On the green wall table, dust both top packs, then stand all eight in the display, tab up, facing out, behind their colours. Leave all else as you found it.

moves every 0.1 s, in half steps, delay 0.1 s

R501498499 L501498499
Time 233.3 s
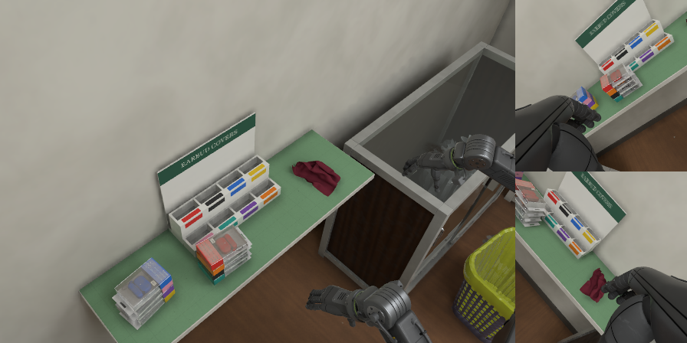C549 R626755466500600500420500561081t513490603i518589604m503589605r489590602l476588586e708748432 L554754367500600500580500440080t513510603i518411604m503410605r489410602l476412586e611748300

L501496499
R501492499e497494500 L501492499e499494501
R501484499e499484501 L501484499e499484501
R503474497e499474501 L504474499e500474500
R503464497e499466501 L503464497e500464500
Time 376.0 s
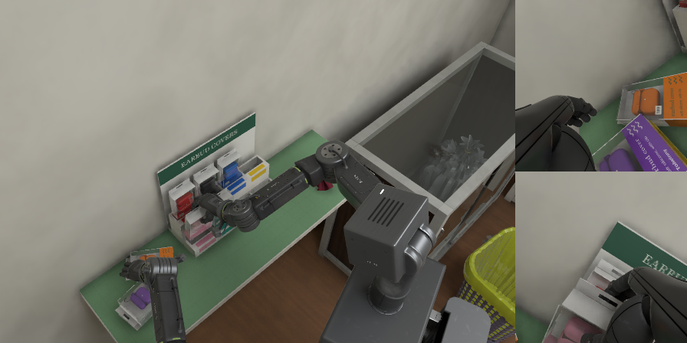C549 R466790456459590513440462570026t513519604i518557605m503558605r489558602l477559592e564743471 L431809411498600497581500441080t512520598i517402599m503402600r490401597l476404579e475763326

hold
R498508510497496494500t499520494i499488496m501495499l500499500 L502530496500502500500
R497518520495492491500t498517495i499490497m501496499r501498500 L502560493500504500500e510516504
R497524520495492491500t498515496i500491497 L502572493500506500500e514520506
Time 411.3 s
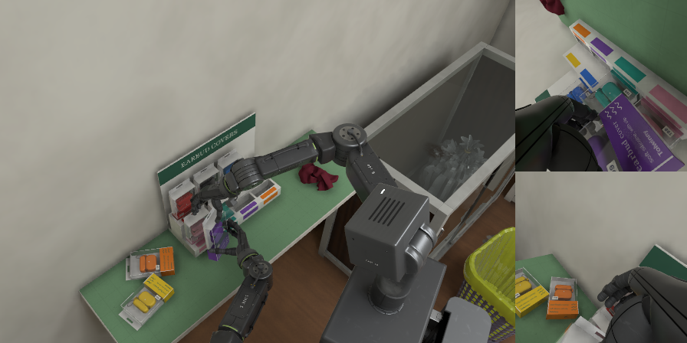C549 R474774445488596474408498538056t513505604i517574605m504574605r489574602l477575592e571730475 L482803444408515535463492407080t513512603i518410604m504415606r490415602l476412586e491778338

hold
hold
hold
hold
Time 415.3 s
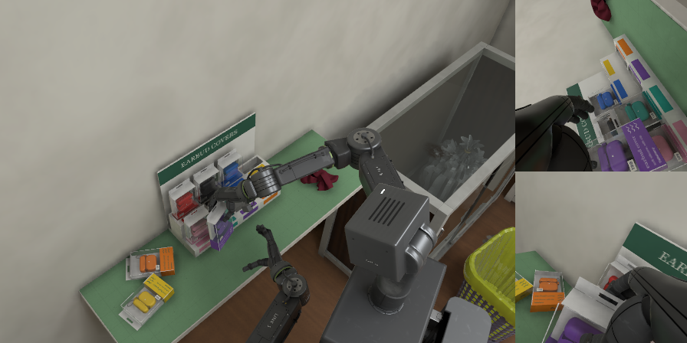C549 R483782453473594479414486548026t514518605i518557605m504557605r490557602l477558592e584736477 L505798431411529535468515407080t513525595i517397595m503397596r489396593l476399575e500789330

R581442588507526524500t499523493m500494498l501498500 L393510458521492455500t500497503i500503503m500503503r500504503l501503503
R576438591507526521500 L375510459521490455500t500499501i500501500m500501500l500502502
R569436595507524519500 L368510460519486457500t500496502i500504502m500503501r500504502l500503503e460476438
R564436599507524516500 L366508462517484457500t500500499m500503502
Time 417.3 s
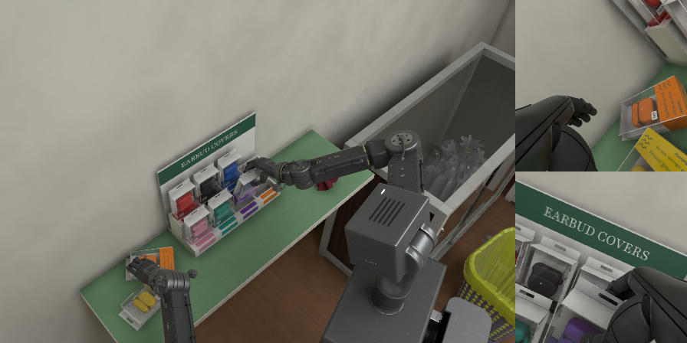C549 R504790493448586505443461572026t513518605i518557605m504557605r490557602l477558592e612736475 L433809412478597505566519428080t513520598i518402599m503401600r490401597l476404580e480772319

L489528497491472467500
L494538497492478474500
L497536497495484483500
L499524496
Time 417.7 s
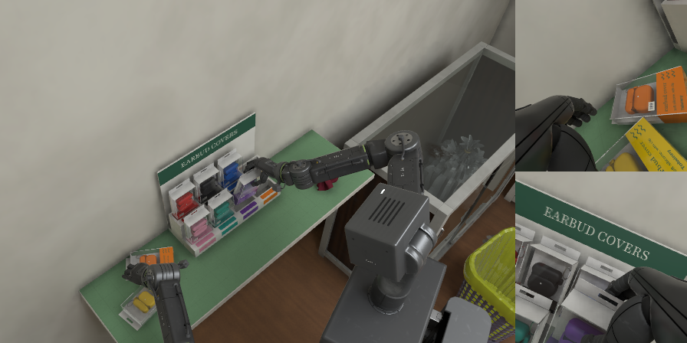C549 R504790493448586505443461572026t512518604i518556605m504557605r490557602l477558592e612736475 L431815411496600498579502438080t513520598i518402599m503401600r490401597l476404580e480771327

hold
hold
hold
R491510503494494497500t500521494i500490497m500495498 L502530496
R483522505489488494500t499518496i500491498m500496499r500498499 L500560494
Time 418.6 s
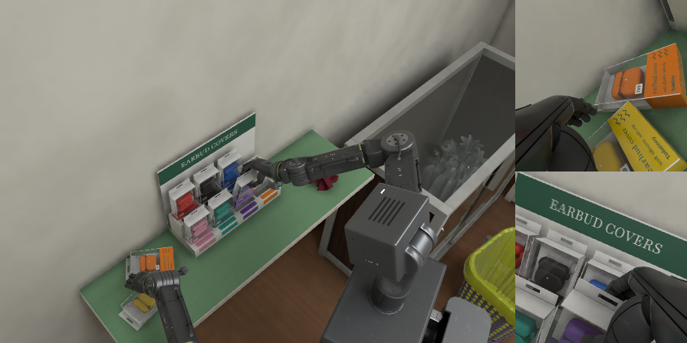C549 R502794494450587498438466570027t512517604i518557605m503557605r490557602l477558592e609737475 L431827411498600498580500440080t513520598i518402599m503401600r490401597l476404580e484774330

R514510495 L503522494t500495502i500506503m500505503r500504503l500505503
R523506495t499512498i500495499m500498500 L503512497i500506503m500505503l500504503
R514508497499500496500 Lt500497502i500504503m500505503r500504503l500505504
R500512500497500489500 Li500503502m500505502r500505503l500505504
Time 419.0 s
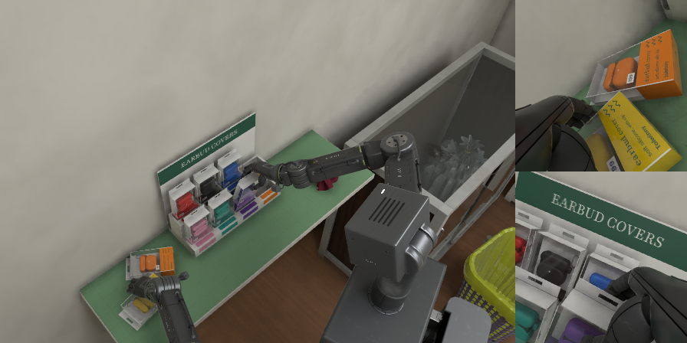C549 R504797494450587498438466570027t512517604i518557605m503557605r490557602l477558592e610738475 L431832411498600498580501440080t513516600i518407602m503406603r490404599l476408582e485775331

R483520502495500483500 Lt500499501i500505503m500505502r500505503l500504503
R472528502495502480500 Lt500497502i500506503m500505501r500505502l500504503
R469532505493502481500m500497499 Lt500495502i500501500m500505500r500506501l500503502
R473530506493500484500 Lt500499500m500505500r500505500
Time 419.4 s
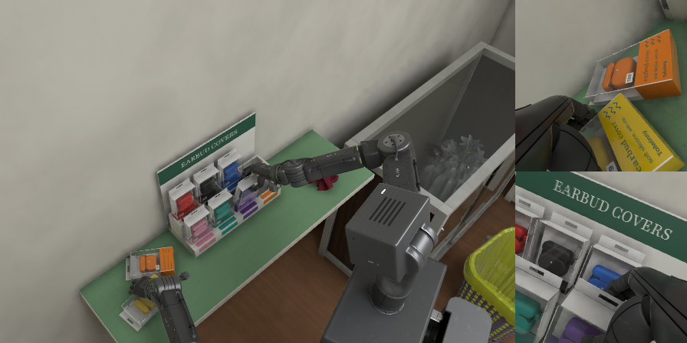C549 R502800494457590496435472571027t512517605i518557605m503557606r490557602l477558592e606738476 L431832411498600498580501440080t512515601i518410604m503411605r490409602l476413586e485775331

R481524507495500489500 L502500496t500499500m500505500r500505500
R489516505 Li500499499m500501500l500502501
R496510501 Lt500493502i500501500m500501500
Lt500487504i500503501m500501500
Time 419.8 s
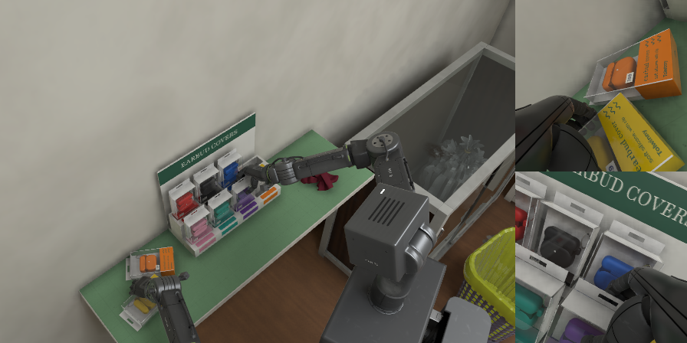C549 R499805496464593493434480572027t512517605i518557605m503557606r490557602l477558592e600739477 L431832411498600498580501440080t512515601i518410603m503415605r490415602l476415588e485775331

Lt500487504i500504502m500502501
Lm500504501r500502501
Lt500491502r500503501l500499500
Li500505501
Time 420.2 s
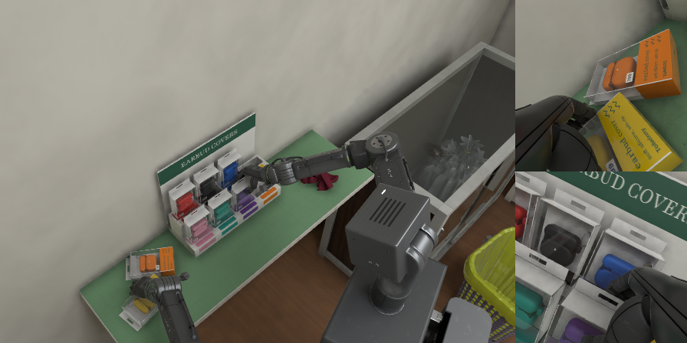C549 R498805496464593493434480572027t512517605i518557605m503557606r490557602l477558592e599739477 L431832411498600498580501440080t513512603i518410604m503414605r490414602l476416588e485775331

Rt500506499i500497499m500499499r500499500l500499500 L499498499t500484503i500508502m500506500
R500498497t500499500i500499500m500499500r500499500l500499500 Lt499478503i499511502m500508500r500504501l500502501
R499498499i500501500m500501500r500501500l500501500 L499494499t499478503m500509500
Rt500499500i500502500m500502500r500502500l500502500 L500492497
R500480497500500500500t500499500i500503500m500503500r500503500l500503500 L500482497t498480503i500509503m501510501r501505501
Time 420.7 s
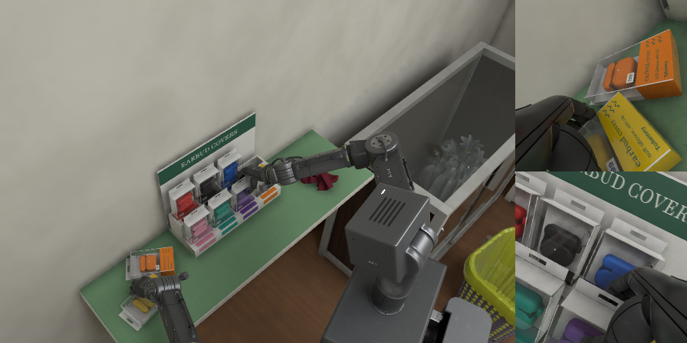C549 R498805496464593493434480572030t512515605i518557605m503557606r490557602l477558592e599739477 L431832411498600498580501440080t513509603i517412604m503414605r489414602l476417588e485775331

R503448494t500497500i500503500m500503500r500504500l500504500 L502468496
R505414482503500497500t500495500i500506500m500506500r500506500l500506500 L504452499497504506500
R499392462507498490500t500493500i500509500m500510500r500509500l500509500 L510438502493510515500i500511503l500499499e486486486
R489396433512494483500t500498500i500505500m500505500r500505500l500506500e491460505 L518434505489518527500e483486485
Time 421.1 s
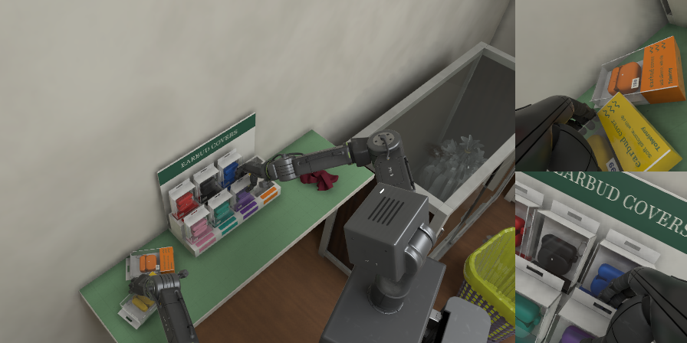C549 R498799496464593493434480572036t512513605i518562605m503561606r490562602l477562592e601737477 L431828411497600498580501440080t513510603i517411604m503414606r490414603l477418589e484774330

R472416405510488479500t500497500i499506500m500506500r500506500l500506500 L527436511487522532500
R459442384508484479500l500504500 L535444516486524535500
R448460373502480482500t500497500i500504500m500504500r500504500l500504500 L542452524485526536500
R441470371497476486500t500497500i500503500m500504500r500504500l500504499 L549458528485528536500
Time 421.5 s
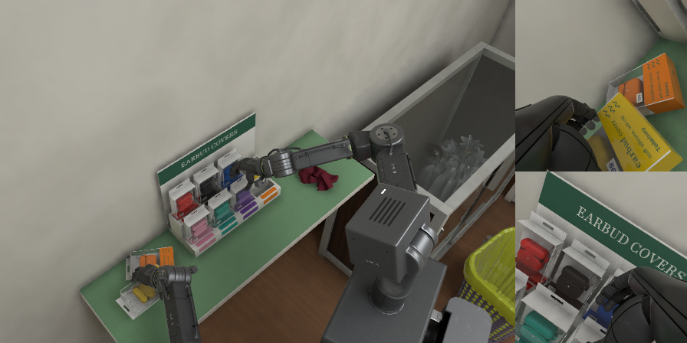C549 R495785483474596497429483568048t512509605i518569605m503569606r490569602l477571592e597732478 L434817412480598492572509431080t513510603i518411604m503414606r490414603l477419589e482772327

R435470371492472488500e407488495 L556464530485528536500
R432468377489468491500t500498500i500502500r500503500e410480492 L560470531486528538500
R432464382483464494500l500502500 L562476533486528538500t497479503m500509500l499497499
R437464397480464497500l500501500 L562482533486528538500
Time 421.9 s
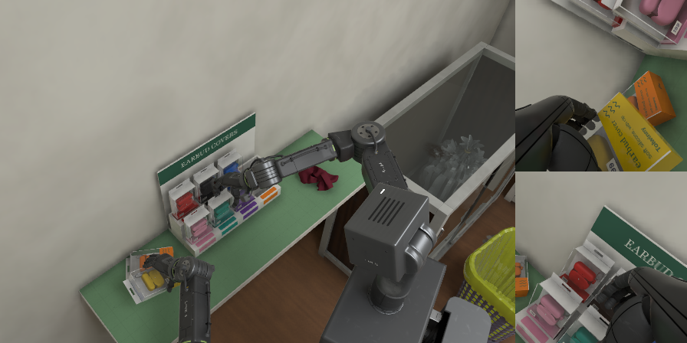C549 R485780462482598491419491557054t512506605i518572605m503573606r489573602l477575591e583730477 L442811417458590489557517420080t513510603i518411604m504414606r490414603l477419589e482773328

R447464413479466498500i500501500 L563486534486528538500
R462472437483474500500 L563488534488528537500l499500500
L561490535488528537500e509498524
R492492483 L560492534488528537500e507496524
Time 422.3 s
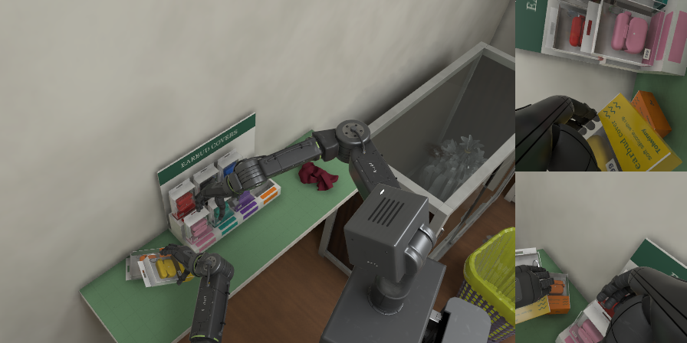C549 R475775447487597477409498541055t512505605i518573605m503573606r489574602l477576591e573728475 L451808423438578491539521410080t511510603i518411604m503414606r490414603l476416588e484774330

L559494532488528537500
R502498496 L559496532488530537500
L557498531486530535500t500480503l501499499
L556498530486530535500
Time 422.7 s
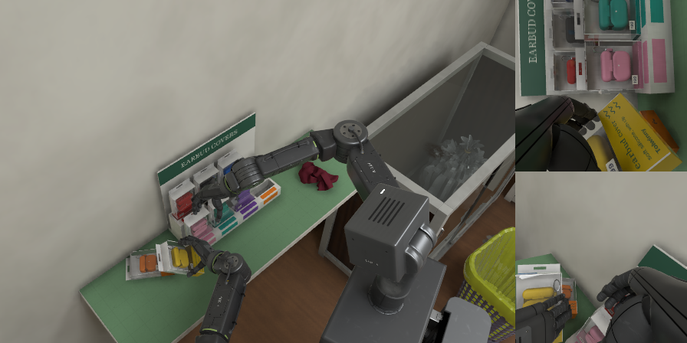C549 R474774445488596475408498539055t512505605i518574605m503573606r489574602l477576591e572727475 L460807429422562498519521404080t511510603i518412604m503414606r490414603l476418589e485774334

L552496528486530535500
L550496527488530537500
L549496525489530535500l498497499
L546494525489530535500
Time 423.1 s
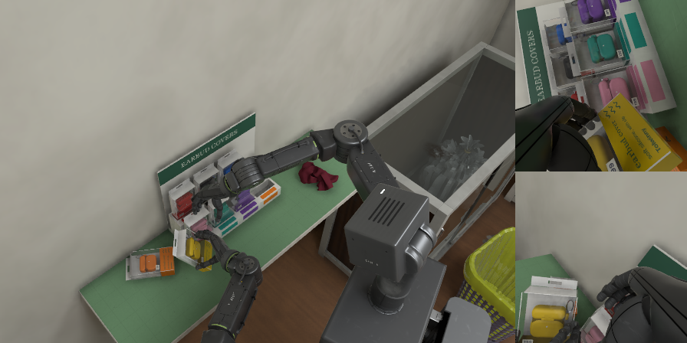C549 R474774445488596475408498539055t512505605i518574605m503573606r489574602l477576591e572727475 L469806435411545508499515401080t512510603i518412604m503414606r490414603l477419589e487773337

L545492524489532535500
L543490522489532535500i500510502l500501500e494482517
L542488521488532534500
L534490518489526529500l501500500
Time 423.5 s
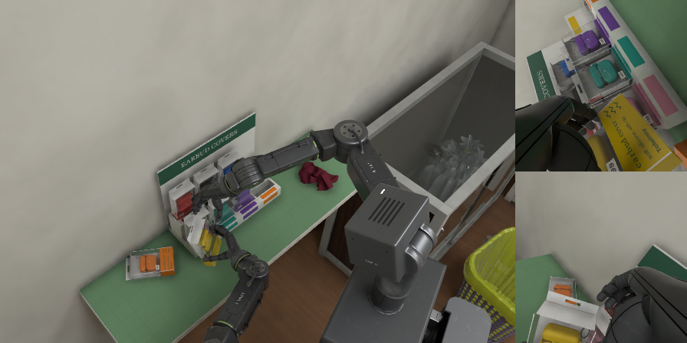C549 R474774445488596475408498539055t512505605i518574605m503573606r489574602l477576591e572727475 L476804440406527522479507403080t512510603i518412604m503414606r490414603l476416588e487772339

L521492510l500494497
hold
Ll501500500
Ll500501500
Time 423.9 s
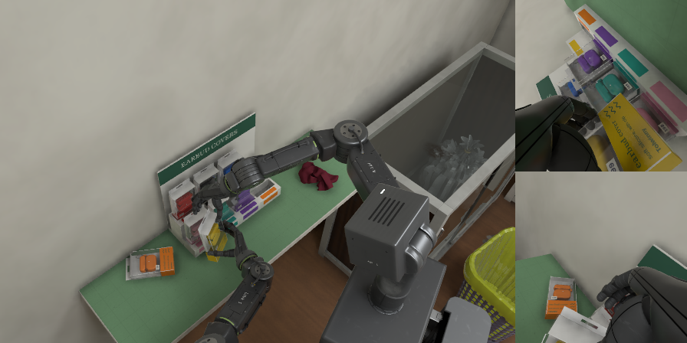C549 R474774445488596475408498539055t512505605i518574605m503573606r489574602l477576591e572727475 L480803443407517532468499405080t512510603i518413604m503414606r490414603l476413586e486770341

hold
R502504496 Ll500501501
R504526496499498501500 Ll500502501
R506550494
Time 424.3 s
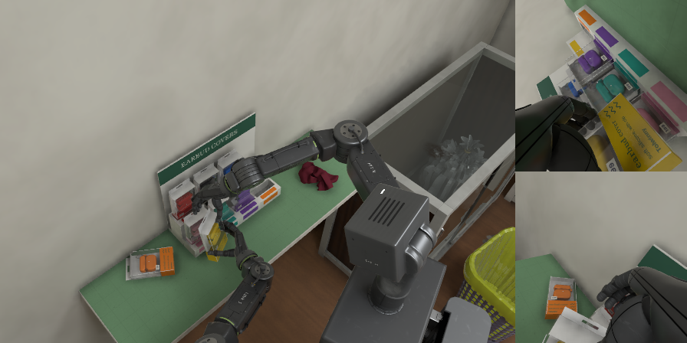C549 R474774445487596475408498539055t512505605i518574605m503573606r489574602l477576591e572728475 L480803443407517532467499405080t513510603i518413604m503414606r490414603l477416588e486770341

R507558496500498503500 Ll500501500
R507552496500498503500t500501500i500498500m500497500r500497500l500496500
R509538495t500503500i500496500m500495500r500495500l500494500 Lm501510500l500497498
R510528493500498503500i500496500 Ll500494497
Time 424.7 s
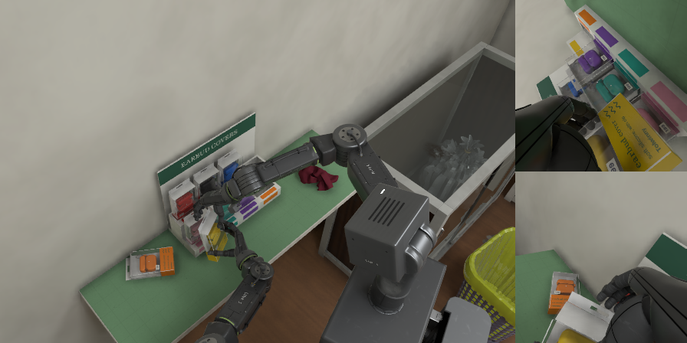C549 R475782445487596474407497538055t512506605i518573605m503573606r489574602l477575592e573732475 L480803443407517532467499405080t513510603i518413604m503414606r490414603l477417588e486770341

R507516493t500503500i500496500m500495500r500495500l500495500
Rt500503500i500495500m500495500r500495500l500494500
Rt500503500i500495500m500494500r500495500l500494500
Rt500504500i500495500m500494500r500495500l500495500 Lt498481503l500501501
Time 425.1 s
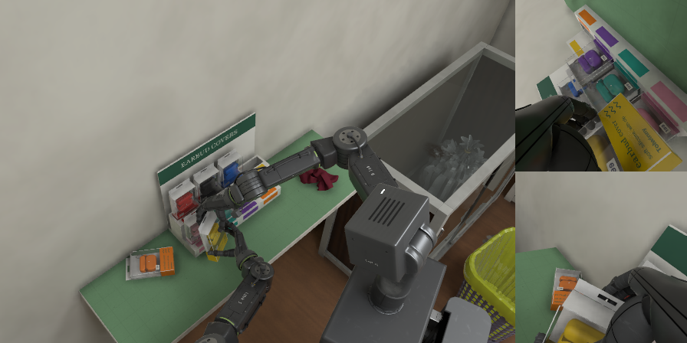C549 R476786444486595474407496537046t512509605i518568605m503566606r490567602l477567592e574734475 L480803443407517532467499405080t513510603i518413604m504414605r490414603l477411585e486770341

Rt500504500i500495500m500494500r500495500l500494500
Rt500504500i500495500m500494500r500495500
Rt500505500i500494500m500494500r500495500l500495500
Rt500505500i500494500m500494500r500495500l499500500
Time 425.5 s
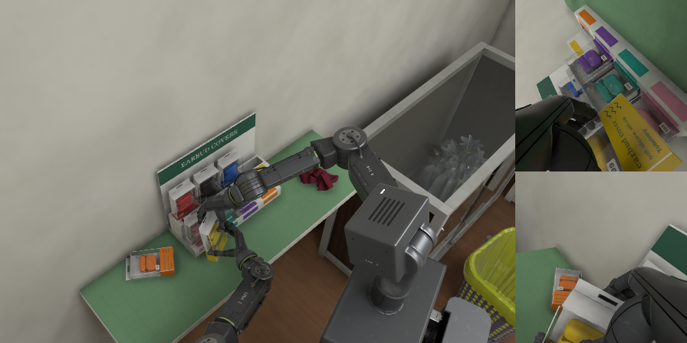C549 R476786444486595474407496537035t512513605i518562606m503559606r490561602l477560592e574734475 L480803443407517532467499405080t512510603i518413604m504414605r490414603l477412586e486770341

Rt500505500i500494500m500496500r500495500l500501500
Rt500501500i500494500m500500499r500495500
Rt500503500i500498500m500497499r500499500 Lt499491502i500504501m500505500r500503501
Rt501512498i500496499m500495499r500498499 L501498499t499500500i500500501m500500501r500500501
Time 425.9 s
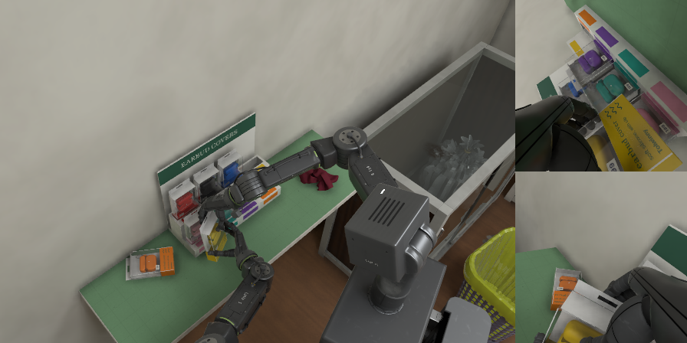C549 R476786444486595474407496537029t512515605i518556606m503556606r489557603l477560592e574734475 L480803443407517532467499405080t512510603i518413604m504414605r490414602l477412586e486770341

R502500496t502521495i500492497m501493498r500497499l500499500 L504496499t500501500i500499500m500499500r500499500l500499499
Rt503527492i499489496m501492497 Lt500501500i500499500m500498500r500498500l500498499
L517494492t500501500i499500500m500498500r500498499l500497498
R504498496i499488496m500491497l500499500 L540492484i500497499m500497499r500497499l500497498
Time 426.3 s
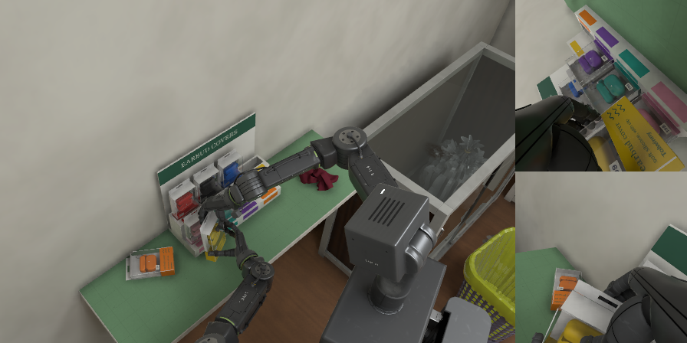C549 R476786444486595474407496537026t513517605i518555605m504556606r489557602l477560592e574734475 L481803443407517532467499405080t512514602i519411604m504413606r490413603l477412585e486770341

Rt501525493i500487496r501496499 L563490476t500504497i500489494m500492496r500492496l500495496
Ri500486496 L577486473t500509495i500488493m500488493r500486492l500491493e520528492
R511490509503508503500 L577484471500502494500t500503498i500496497m500493496r500493496l500495496e523534486
R526478533504520507500 L566484470502504484500t500505497i500494496m500492495r500492494l499493494e515528481
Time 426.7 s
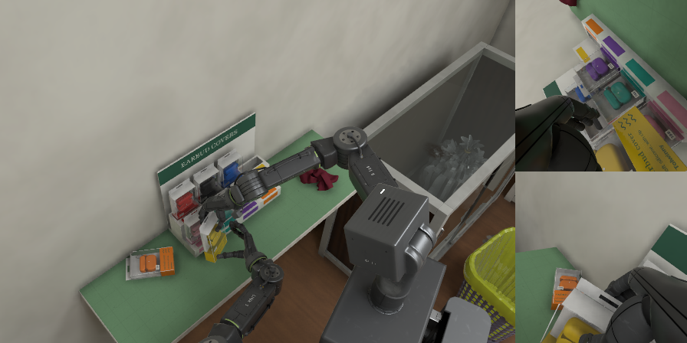C549 R476786444486595474407496537026t514517605i518556605m503555606r490556602l477559592e574734475 L489801440407517532467499406080t512518600i518405602m503405602r490405599l477407582e488772341

R545464562505530511500 L545488468502504470500t500498501i500498498m500499500r499500500
R562450585507536516500e589486515 L518492466504504460500t500503497i500492494m500495496r500494496l498494495
R570442596507534516500e600478512 L488496464504500455500t500499500i500499498m500501500r500501501l499498498
R573438599507532516500t499525493r500497499l500499500 L461502457504498452500t499504497i500494495m500496497r500496497l499496496
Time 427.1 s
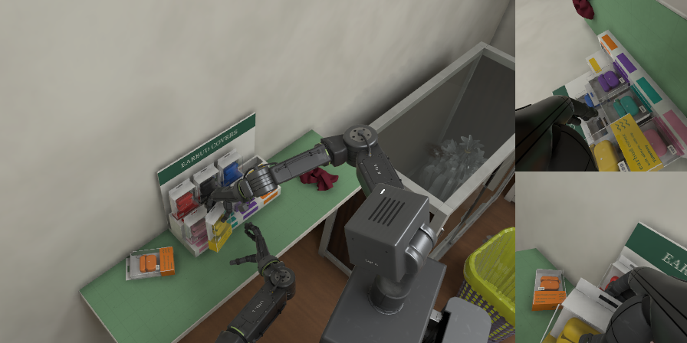C549 R482781453477595479413490549026t514517605i518556605m503555606r490556602l477559592e583733477 L497800435411529534465504406080t512520599i518403601m503399599r489399595l476401577e489776336

R571436601507526513500 L439506451505494451500t500501500i500496497m500500501r500501501l500498498
R570434602505522511500 L419512444504490452500i500494496m500501501r500501501l500499499
R567432605505520511500 L405516438502486453500t501498501i500498498m500504503r500504503l501504504
R564430608505518509500 L395520434502484453500l501505505e464470419
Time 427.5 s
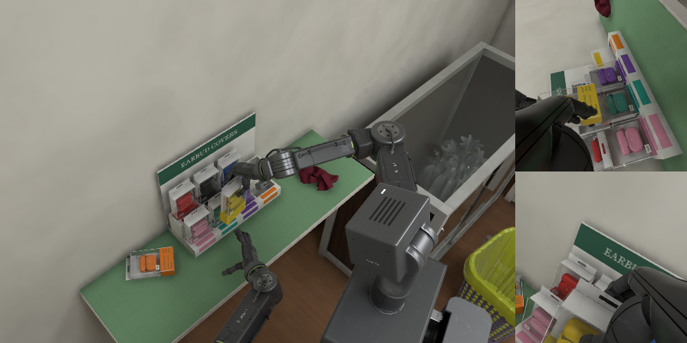C549 R493771470467593487424481562026t513517605i518555605m503555606r490556602l477558592e600729477 L489802428421552533470515406080t512522597i518401600m503398598r489397594l475399574e483775325

R561428610505516509500 L388520430501480455500i500499499
R557428612505514509500 L383520427500476456500i500498498r500501501
R553430613507512510500 L383522424498474458500l500501501
R550430616507512510500t499525492 L384524422497472459500
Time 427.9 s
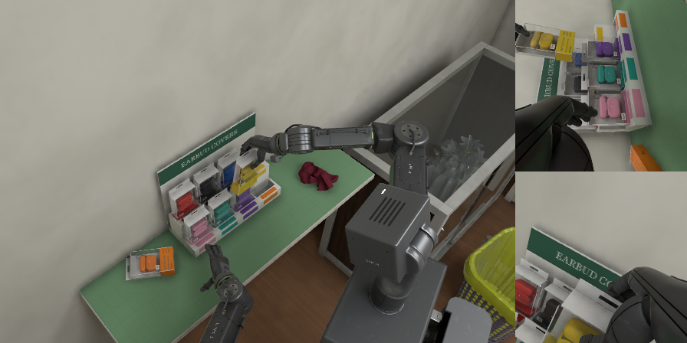C549 R503760489461592493431476568026t513517605i518555605m503555606r490555602l477558592e613727475 L472806417434571526485521403080t513520598i517403601m503401600r489400597l476403579e477770312

R545434620507510510500 L389524421495470460500
R541440624507510510500 L393524423494468462500
R531474611507510510500 L400522424492466463500e482462467
R518528585507508510500 L405520427494466464500e484462474
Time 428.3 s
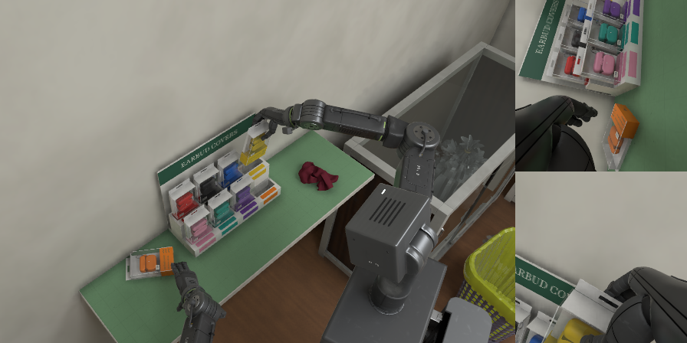C549 R511749509455589498437470571026t513517605i518555605m503555606r490556602l477558592e618726473 L453811405449585514506519402080t513520598i517403601m503401600r490401597l476404580e474765302

R505580551505506509500 L411518430492464466500
R497610525504504504500 L417516436491464467500
R494614508 L425516439489464469500
R494602500 L431514445489464469500
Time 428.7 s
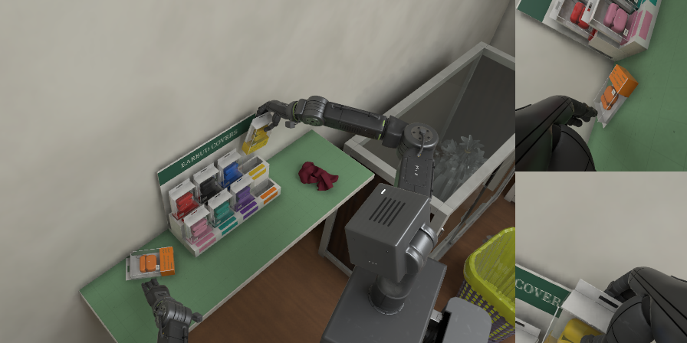C549 R513757521451587502441465573026t512517605i518555605m503555606r490556602l477558592e617728474 L439815393466594501529511405080t513520598i517403601m503401600r490401597l476404580e472759298

R496574496 L447512456492470474500
R499542493
L489500486497492494500
L499498493
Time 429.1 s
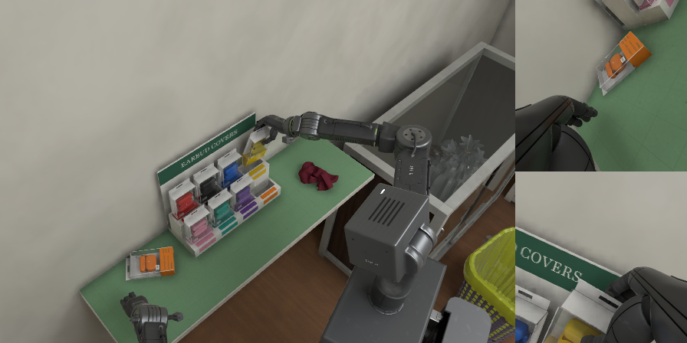C549 R511772522451587503441465573026t512517605i518555605m503555606r490556602l477558592e616730474 L429817386482598492546501411080t513520598i517403601m503401600r490401597l476404580e471757299

L502498496
hold
hold
hold
L500500497
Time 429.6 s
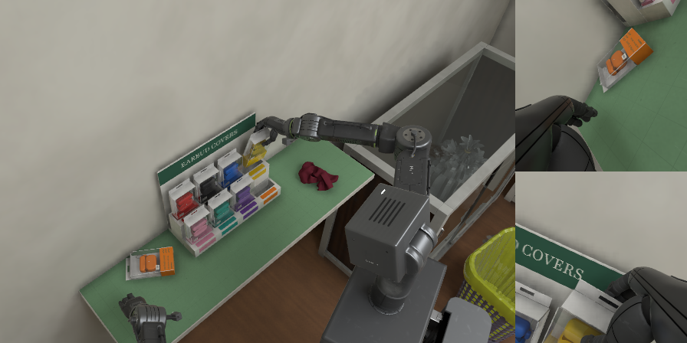C549 R512772521451587503441465573026t512517605i518555605m503555606r490556602l477558592e616730474 L429817385482598491547500412080t513520598i517403601m503401600r490401597l476404580e471757299

L500502497
hold
hold
hold
R487508501499494496500
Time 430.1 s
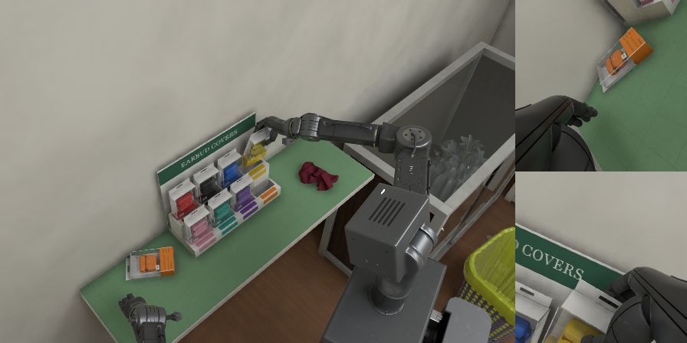C549 R512772521451587503441465573026t512517605i518555605m503555606r490556602l477558592e616730474 L429817385482598491547500412080t513520598i517403601m503401600r490401597l476404580e471757299

R477518502496490493500e462498512
R477524502496490493500
R486524500
R497520497500498497500
